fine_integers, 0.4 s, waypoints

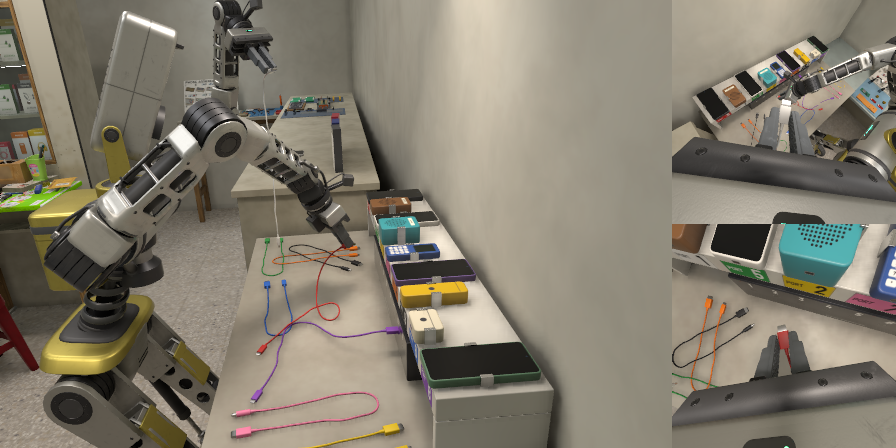R 482 126 138, 43 26 -87, 51 -86 0, 15. L 316 331 534, 51 -57 -65, -75 -67 -1, 15. Base. Camera 472 -953 610, -1 93 -37, 100 -1 -6
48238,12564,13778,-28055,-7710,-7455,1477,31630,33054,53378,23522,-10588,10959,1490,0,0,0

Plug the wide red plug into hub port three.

50776,12696,9920,-29555,-3303,-7895,0,31659,33049,53370,23517,-10587,10956,0,-13,-3,2
